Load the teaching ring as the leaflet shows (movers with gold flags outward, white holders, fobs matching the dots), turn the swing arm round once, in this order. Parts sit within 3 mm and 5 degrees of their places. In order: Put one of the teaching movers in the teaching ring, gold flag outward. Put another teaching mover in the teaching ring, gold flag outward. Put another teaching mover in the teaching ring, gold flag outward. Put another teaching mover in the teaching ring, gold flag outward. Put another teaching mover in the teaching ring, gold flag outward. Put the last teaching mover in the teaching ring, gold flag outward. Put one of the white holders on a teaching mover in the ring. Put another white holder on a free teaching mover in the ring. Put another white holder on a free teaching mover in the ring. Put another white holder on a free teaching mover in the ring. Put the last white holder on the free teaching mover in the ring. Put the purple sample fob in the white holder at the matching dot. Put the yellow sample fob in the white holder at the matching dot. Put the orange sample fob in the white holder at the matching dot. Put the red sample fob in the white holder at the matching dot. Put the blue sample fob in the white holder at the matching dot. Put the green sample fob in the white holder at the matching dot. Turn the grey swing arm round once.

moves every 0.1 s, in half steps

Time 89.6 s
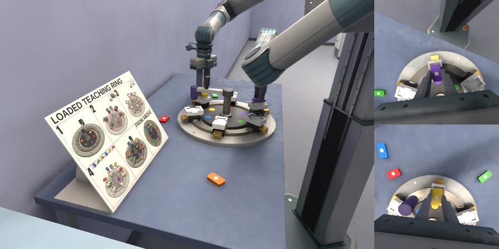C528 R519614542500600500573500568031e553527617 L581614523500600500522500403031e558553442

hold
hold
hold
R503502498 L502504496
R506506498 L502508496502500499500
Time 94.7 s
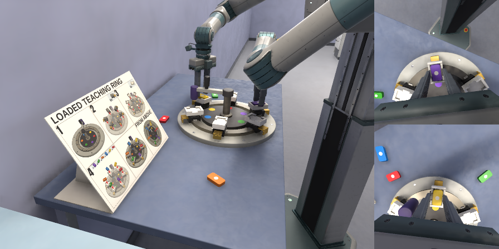C528 R518615543500600500575500566041e553528617 L582617523503600501523500403041e559554440

R391430512500556500506 L477454445500514500500
R356436495500576500500 L459464409500524500500
R342458468500586500500 L444478383501532502506
R347498433500592500500 L434490361501538502500
R363536400500594500500 L431492353501540502500
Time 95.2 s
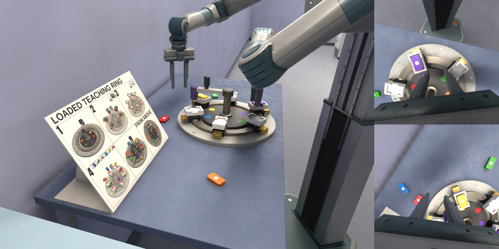C528 R492606540501600500597499523047e542527607 L573611506502600501507501400047e551548423

R394570374501590502500 L430492352500540500500
R425590370502580503504 L431492353500540500500e480426351
R455598395502560503500 L429494355498540501500e488422353
R477594431501540504497 L431494353498540501504e498420356
R491576465 L428496353499540503500e511422357
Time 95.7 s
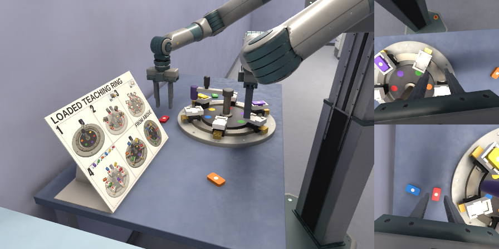C528 R475624519501600500596499471048e533539580 L557610475502600501476501403051e547534393

R498554487 L426498350499542503497e522422359
R502530496 L425498348501542502500e532422364
L423500349500542500500e536422376
R503504498 L425500348500540500500e543426386
L425502348499540503500e547430395
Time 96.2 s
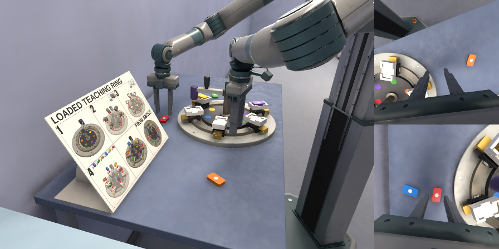C528 R475629518500600500595500469048e534542577 L543610448501600501452501412048e553519367

L427508351499540503500e549440408
L430520356499540503500e546452425
R503498501 L435544363498538501500
L440562374499534503500
L454576401498526501500
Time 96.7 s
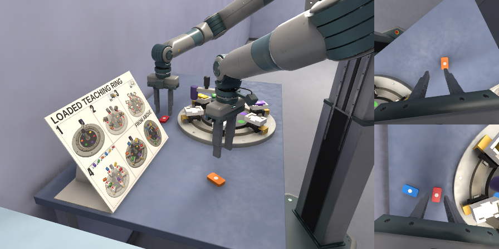C528 R475629517500600500595500469048e534543577 L527617418501600500430501429048e562511352

L468576432499518503500
L482564464
L493546483
L501526494
L502510499
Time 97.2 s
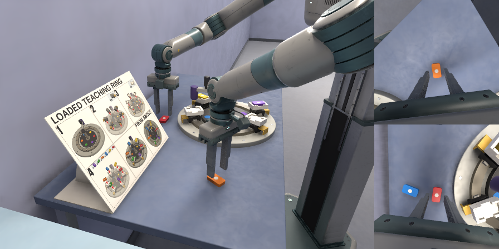C528 R475629517500600500595500469048e534543577 L524628411500600500425500433048e565515351

hold
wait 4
R501498502 L502498503
L501498504
hold
hold
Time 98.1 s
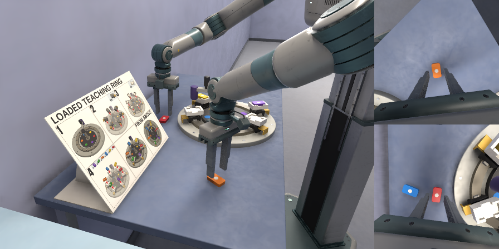C528 R475629518500600500595500469048e534542577 L524628411500600500426500433048e565516352

hold
R503500501 L503500501
R504506502500502500500 L503508501
R504514502 L501516502
R504524502 L499526503
R501530502 L499532503
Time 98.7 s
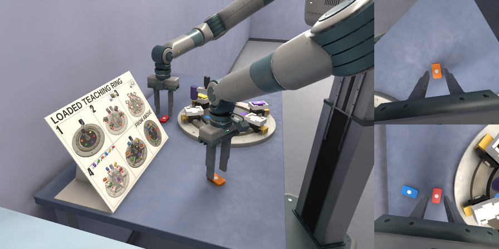C528 R475631518500600500595500469048e534543577 L524631412500600500425500433048e564517352

R501530502 L500532500
R503524501 L502526499
R503516501 L503516501
R504508499 L503508501
L501502502
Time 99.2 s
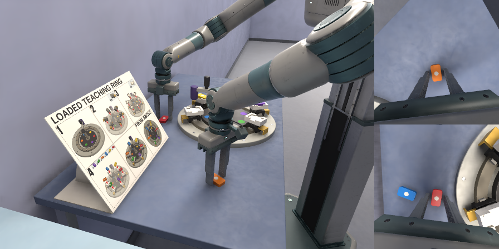C528 R475636518500600500595500469048e535545575 L524636412500600500426500433048e564520354

hold
hold
R503498501500500500475 L501498502500500500475
Le492496506
hold
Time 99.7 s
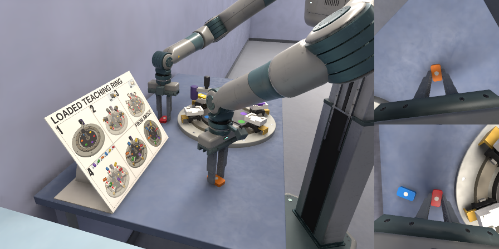C528 R475636518500600500595500469031e535545575 L523636412500600500426500433031e564520354

hold
L503498501
R500498500500500500491 L503498501500500500491
hold
hold
R503498501
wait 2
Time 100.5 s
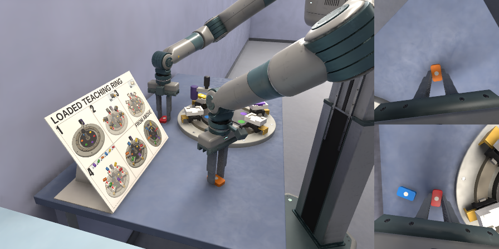C528 R475636518500600500595500469031e535545575 L523636412500600500426500433031e564520354

R506482508 L504492502
R509464520 L505482507500504500500
R522432546 L509466530500514500500
R540406572 L515450560500526500500
R566382596500498500500 L521438605500544500500
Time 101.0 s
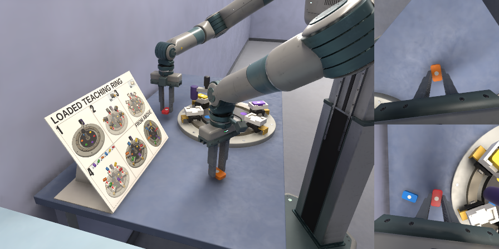C528 R478628523499600500595501469031e536542584 L524632415500600501422500438031e562518355

R590370606 L525430638500558500500e430476568
R610368604 L526422662499568498500e416472589
R626376591 L526416672499572498500e408466610
R637404576 L526418672499574498500e409464621
R646432560 L525422667500576500500e414464629
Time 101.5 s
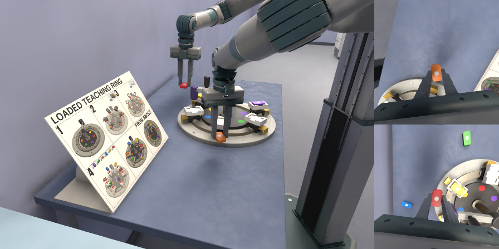C528 R501603543498600500595502469031e548529612 L529616449500600500402500482031e547512372

R652462548499498496500 L525436663500576500500e423468635
R655478539 L524448656500572500500
R656488529 L521472633500560500500
R655494520 L517496605502546499500
R654504516 L511516565503528501500
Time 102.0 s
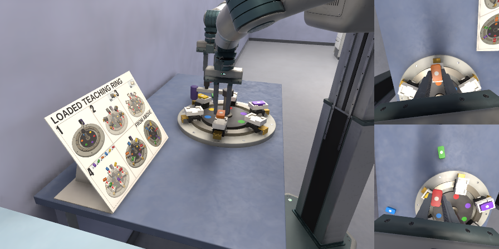C528 R530599550499600500595501470031e562522627 L533609477500600499403500525031e535508397

R652516512502498499500 L508530533503516501500
R639534509 L506530513
R619550503 L505526507
R585560500
R555562499499500498500
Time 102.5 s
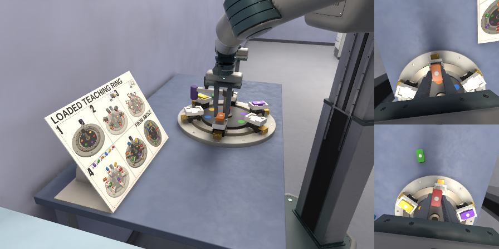C528 R553606551499600500596501471031e573524632 L534614480500600500404500530031e535512402

R528552498 L502502499
R513540498
R504522499
hold
hold
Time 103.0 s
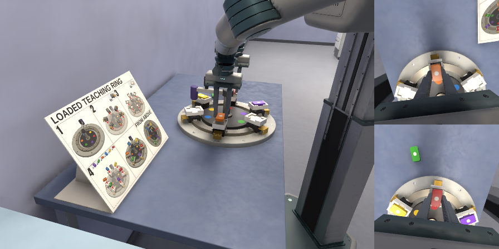C528 R556614551500600500596500471031e576527631 L534614480500600500404500530031e535512402

hold
hold
hold
hold
R502498496 L502498496
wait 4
R502502499 L503504498
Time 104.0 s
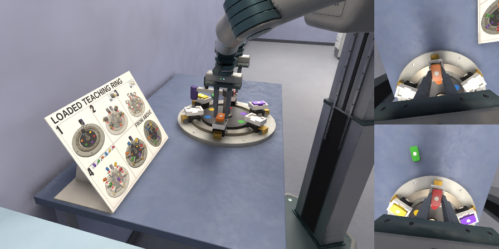C528 R556614551500600500596500471031e576527631 L534614479500600500404500530031e535512401

R502508499 L503508498
R503514501 L505514497
R502518499 L505516497
R502516499 L505516497
R502514499 L504514499
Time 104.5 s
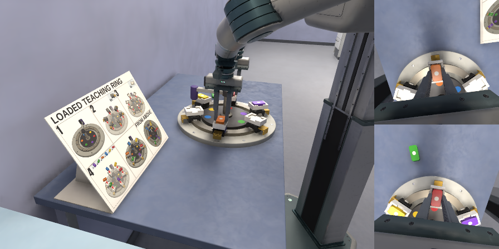C528 R556617551500600500596500471031e576528631 L534617479500600500404500529031e536514402

hold
R503506501
hold
hold
L502494499
L502484499
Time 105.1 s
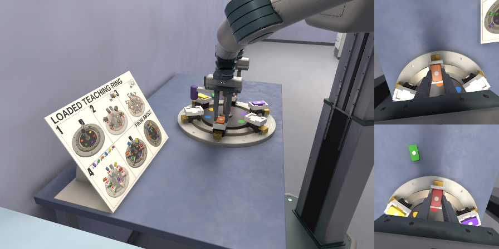C528 R556617551500600500596500471031e576528631 L534618479500600500404500530031e536515402

L502478499
L502476499
L502482499
hold
hold
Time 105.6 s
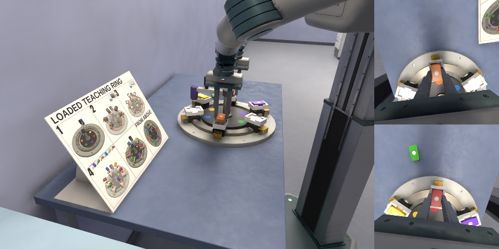C528 R556617552500600500596500471031e576528631 L534614479500600500404500530031e535513401

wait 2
L502504499498498501500
L500508500
L500514500
L500516500500498500500
L500516500500498500500
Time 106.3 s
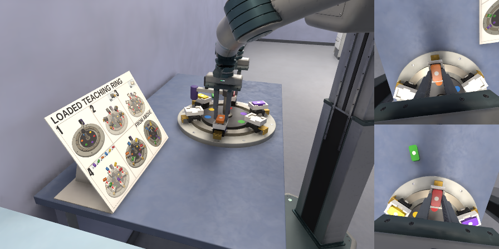C528 R556617552500600500596500471031e576528631 L534616479500600500404500529031e536514402

L500512500
hold
hold
hold
R502498499 L502498499
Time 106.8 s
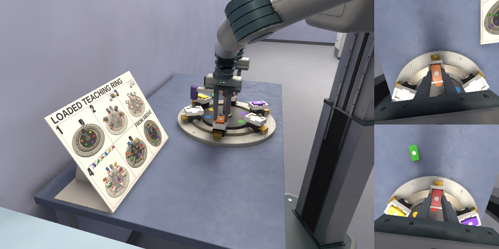C528 R556617552500600500596500471031e576528631 L534617479500600500404500528031e536515402

hold
L502498499
hold
hold
hold
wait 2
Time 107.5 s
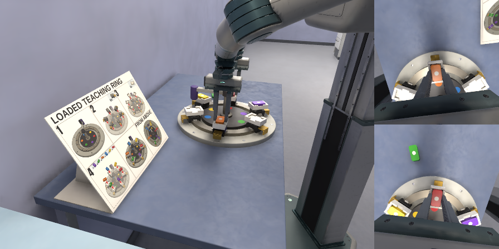C528 R556617552500600500596500471031e576528631 L534617479500600500404500528031e536515402

R503498498500500500514 L503498498500500500515
R503498498500500500510 L503498498500500500510
hold
hold
R502496499 L503496498
R502488499 L502486492
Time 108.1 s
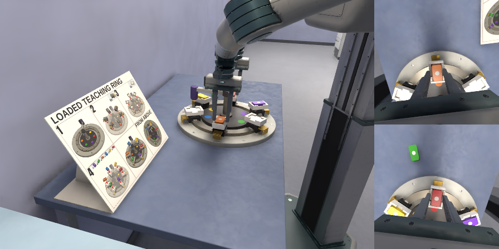C528 R556617551500600500596500471041e576528631 L534617479500600499404500528041e536515402

R502476499 L503468483
R502466496 L507436464
R502462496 L513410445
R503470498 L517394430
L518394427
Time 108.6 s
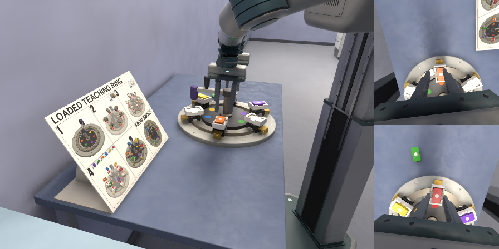C528 R556612551500600499596500471041e575526632 L535605472500600500404500528041e536506393

L514408442
L509430460
L504456478
hold
hold
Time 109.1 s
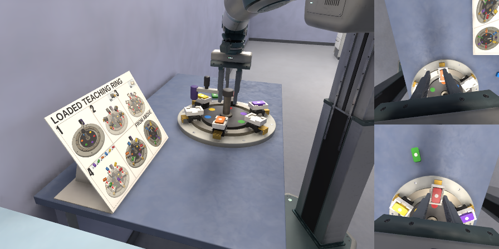C528 R556611551500600500596500471041e575526632 L536592464500600500404500528041e537497384

L503496498
hold
hold
B500500499
B500501494
B500503484
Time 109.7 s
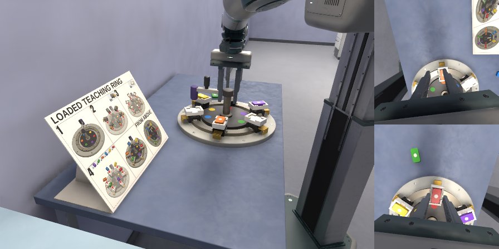C528 R557611552500600500595500470041e576526632 L536592465500600500404500529041e536497385

B500505472
B501507461
B501509451
B501510442
B501511435
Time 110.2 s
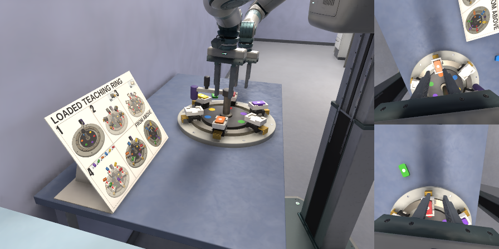C528 R568611560500600500590500456041e600526637 L534592477500600500410500543041e522497399

B502512429
B502513425
B502513422
B502514420
B502514421
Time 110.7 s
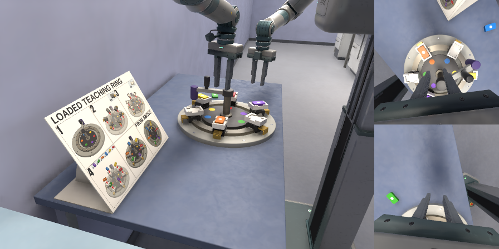C528 R593611572500600499572500430041e643526636 L536592503500600499427500569041e502497429

B501513423
R501498497 B501512427
B502512433
B502511440
B501509448
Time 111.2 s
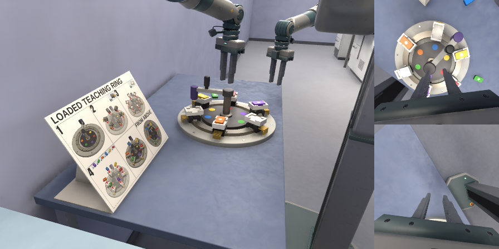C528 R616611575500600500552500415041e682526624 L544592523500600499447500585041e491497461

B500507457
B500505467
B500503479
B500502490
hold
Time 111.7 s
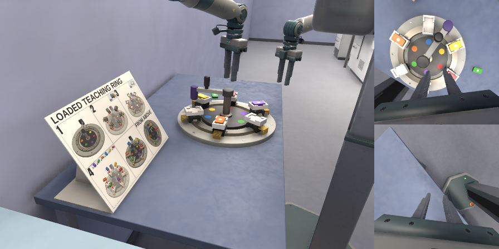C528 R625611575500600500544500410041e696526616 L548592529500600500455500589041e490497474

hold
hold
hold
hold
R489498498500496500500 L493496505500502500500
R473498499500490500500 L483494514500508500500
